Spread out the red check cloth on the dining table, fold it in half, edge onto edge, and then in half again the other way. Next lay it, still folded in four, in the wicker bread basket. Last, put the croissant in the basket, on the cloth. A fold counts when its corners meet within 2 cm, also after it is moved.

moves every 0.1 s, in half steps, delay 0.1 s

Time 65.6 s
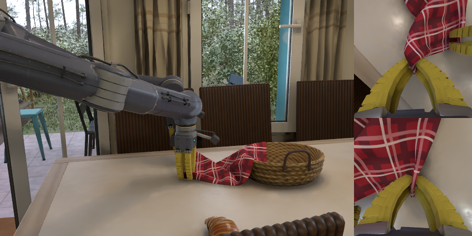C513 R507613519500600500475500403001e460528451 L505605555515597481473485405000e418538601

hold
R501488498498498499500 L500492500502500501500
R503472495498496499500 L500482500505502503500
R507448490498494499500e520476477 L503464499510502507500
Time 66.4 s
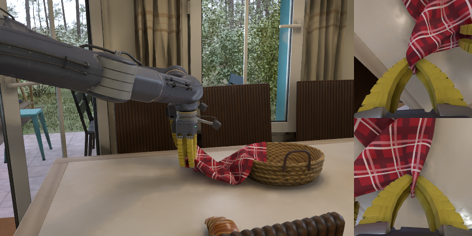C513 R509599517501600498481498402001e465520446 L505595555509599490472493404000e424529600

R514400476494488498500 L508416491516502508500
R517398471493488500500 L511410483513502506500
R520398467493488500500 L517404478509502504500
R519398465493488500500 L518400476509502501500
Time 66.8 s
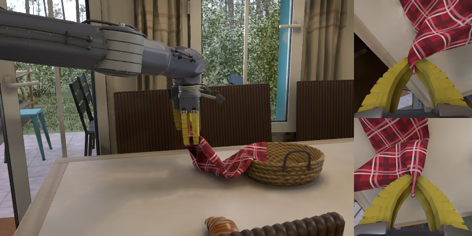C513 R513575511503600493491493401001e472502438 L507576553503600502470502405000e434514597

R521396461493488500500 L520396475509500501500
R520396463493488500500 L518396473507500500500
R519398465493488500500 L518398473507502500500
R517402468494488498500 L517402475507502500500e528436473
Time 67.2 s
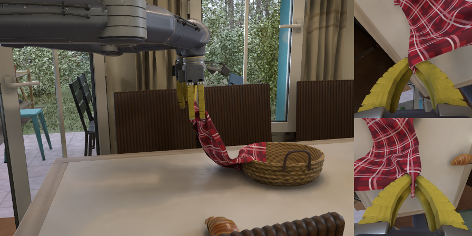C513 R517554503505599489499489401001e474486433 L511554547503600507470508405000e440499593

R516406470494490498500 L516406477506500499500
R513410473494492501500 L513410477506500499500
R511412476494492501500e494444494 L512412479504500501500
R512418479496492499500 L512418479504500501500
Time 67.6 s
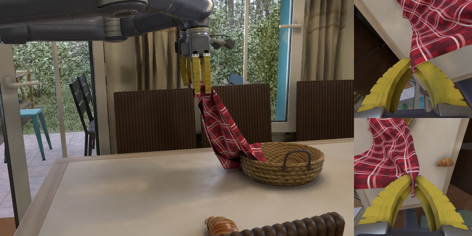C513 R519535497506599485506485401001e473472430 L514535542504599512469512406000e444486587

R511428481497494501500 L511428483504498501500
R507446486497496501500 L506446487504500501500
R504466491497496501500 L503464492
R502484497 L502484497
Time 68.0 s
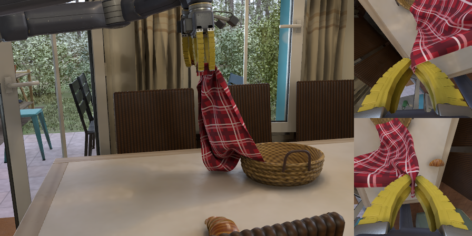C513 R521522494507598484510483402001e472465430 L516522539503599514470514406000e446477583

hold
hold
hold
hold
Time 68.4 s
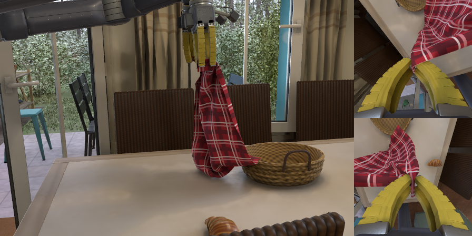C513 R521520493507598483511482402001e471464430 L516520539503599514469515406000e446475582

hold
hold
hold
hold
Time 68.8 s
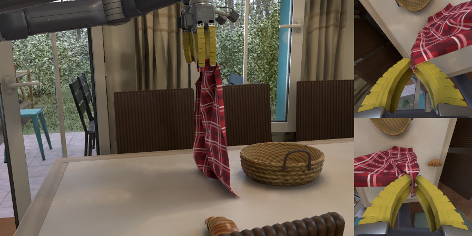C513 R521520493507598483511482402001e471464430 L516520539503599514469515406000e446476582

hold
hold
hold
hold
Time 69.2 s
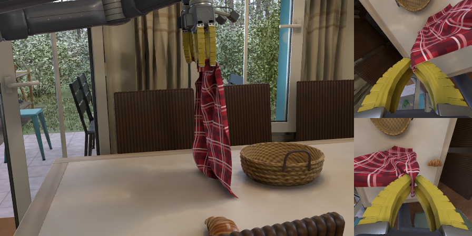C513 R521520493507598483511482402001e471464430 L516520539503599514469515406000e446476582

hold
hold
hold
hold
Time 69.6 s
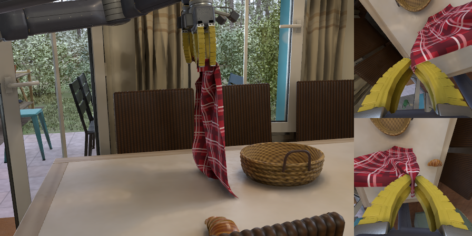C513 R521520493507598483511482402001e471464430 L516520539503599514469515406000e446476582

hold
hold
hold
hold
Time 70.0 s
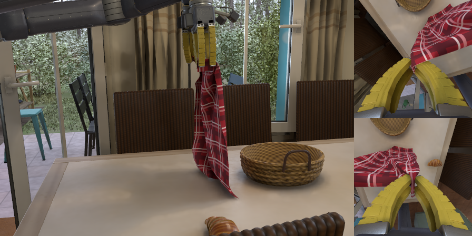C513 R521520493507598483511482402001e471464430 L516520539503599514469515406000e446476582

hold
hold
hold
hold
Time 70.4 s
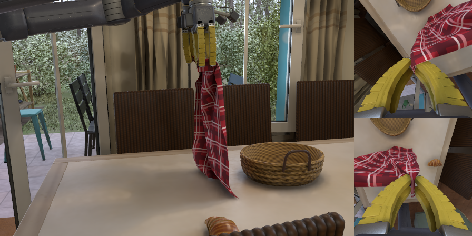C513 R521520493507598483511482402001e471464430 L516520539503599514469515406000e446476582

hold
hold
hold
hold
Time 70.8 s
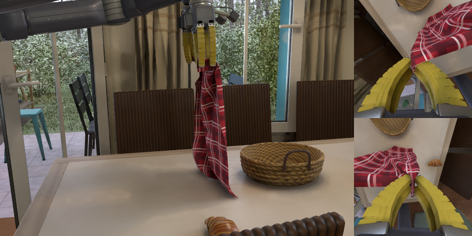C513 R521520493507598483511482402001e471464430 L516520539503599514469515406000e446476582

hold
hold
hold
hold
hold
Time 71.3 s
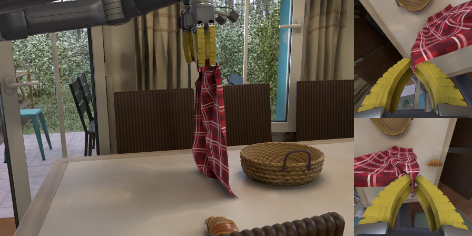C513 R521520493507598483511482402001e471464430 L516520539503599514469515406000e446476582

hold
hold
hold
hold
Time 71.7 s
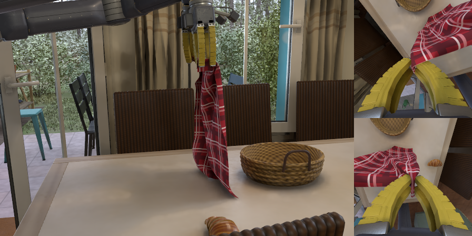C513 R521520493507598483511482402001e471464430 L516520539503599514469515406000e446476582

hold
hold
hold
hold
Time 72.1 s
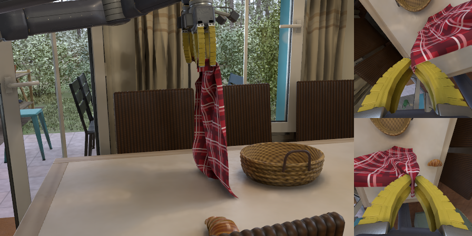C513 R521520493507598483511482402001e471464430 L516520539503599514469515406000e446476582

hold
hold
hold
R494502498 L493502500
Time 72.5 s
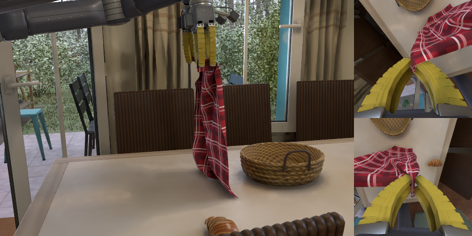C513 R521520493507598483511482402001e471464430 L516520539503599514469515406001e446476582

R486504495 L485504497
R471510493 L472510495
R457516493 L457516493
R439528490 L438528492
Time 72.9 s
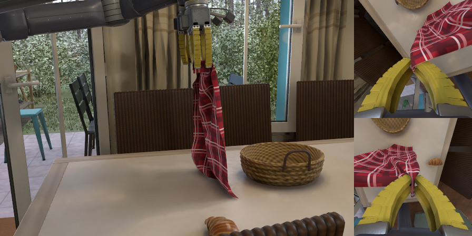C513 R516522492508598483511482402001e472464425 L510522538503599515469515406000e444477586

R424538487501500503500 L424538487e476538539
R414548485 L414550485e475548541
R409554485 L409554485499500504500e473540540
R408560486499500504500 L408560486e474532535
